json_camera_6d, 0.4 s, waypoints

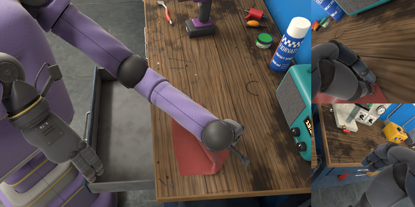R -153 103 515, 0 59 81, 75 54 -39, 83, tips 17 -11 104, 26 92 107, 7 92 107. L 219 118 789, 4 58 82, -59 67 -45, 0, tips 16 -31 106, 26 -42 107, 7 -42 107. Camera 1585, -1 -59 -81
{"right": {"position": [-0.153, 0.103, 0.515], "rotation": [0.663, -0.608, 0.438, 0.749, 0.535, -0.391], "gripper": 0.083, "thumb": [0.017, -0.011, 0.104], "index": [0.026, 0.092, 0.107], "middle": [0.007, 0.092, 0.107]}, "left": {"position": [0.219, 0.118, 0.789], "rotation": [0.809, 0.463, -0.363, -0.587, 0.672, -0.451], "gripper": 0.000, "thumb": [0.016, -0.031, 0.106], "index": [0.026, -0.042, 0.107], "middle": [0.007, -0.042, 0.107]}}

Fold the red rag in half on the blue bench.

{"right": {"position": [-0.152, 0.103, 0.515], "rotation": [0.663, -0.608, 0.437, 0.749, 0.535, -0.391], "gripper": 0.083, "thumb": [0.017, -0.011, 0.104], "index": [0.026, 0.092, 0.107], "middle": [0.007, 0.092, 0.107]}, "left": {"position": [0.215, 0.117, 0.782], "rotation": [0.788, 0.492, -0.371, -0.615, 0.663, -0.428], "gripper": 0.000, "thumb": [0.022, -0.069, 0.085], "index": [0.026, -0.018, 0.090], "middle": [0.007, -0.027, 0.099]}}
